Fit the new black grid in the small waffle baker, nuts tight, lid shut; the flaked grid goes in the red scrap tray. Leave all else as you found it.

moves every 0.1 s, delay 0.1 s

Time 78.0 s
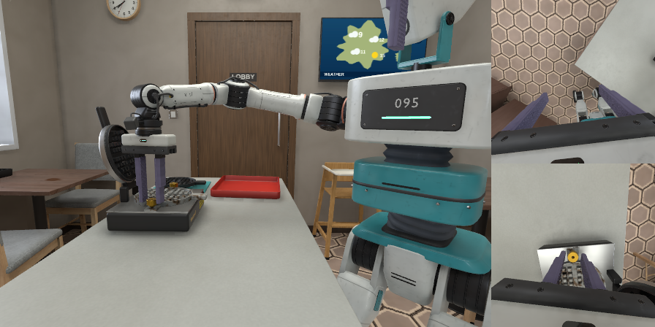C509 R438555423500600500403500526032e491480476 L554481320500600500434500575128e620447319

hold
hold
R500500500500497500500
R500500500500483500500
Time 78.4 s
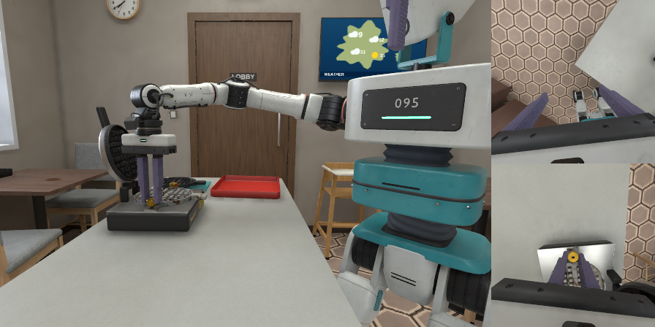C509 R438555423500600500403501524026e491480476 L554481320500600500434500575128e620447319

R500500500500468500500
R500500500500462500500
R500500500500461500500
R500501500500460500500e500500499
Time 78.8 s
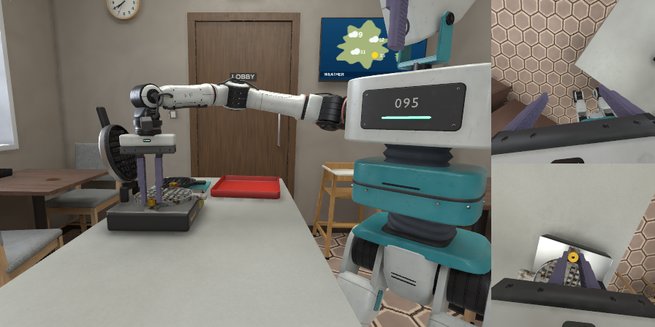C509 R438555423501600500404501471026e491481476 L554481320500600500434500575128e620447319

R500501500500460500500
R500500500500460500500
R500500500500462500500
R500500500500470500500
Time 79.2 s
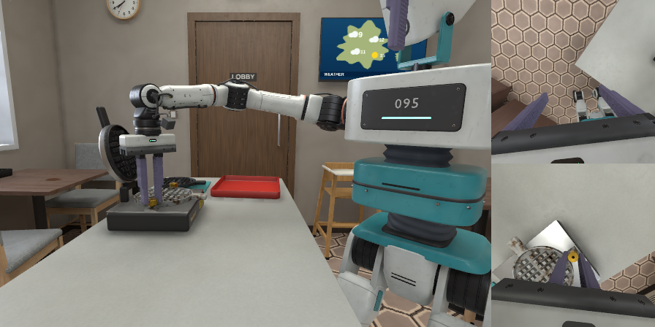C509 R438555423500600500437501422026e491482475 L554481320500600500434500575128e620447320

R500499500500476500500
R500499500500469500500
R500500500500459500500
R500500500500454500500e501499501
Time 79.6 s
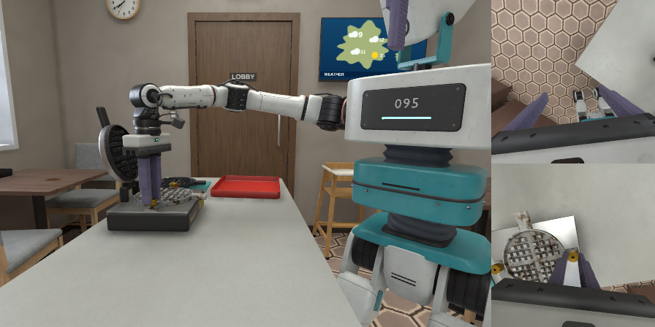C509 R438555423500600501482501402026e491482476 L554481320500600500434500575128e620447320

R500500500500453500500
R500500500500453500500
R500500501500453500500
R500500501500453500500
